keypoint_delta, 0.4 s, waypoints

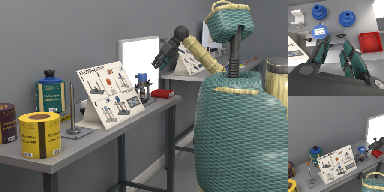R 82 292 2243, -55 80 25, 68 25 69, 34. Camera 519, 0 21 98, 100 0 0

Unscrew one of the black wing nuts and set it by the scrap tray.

R453507558561539502571535437
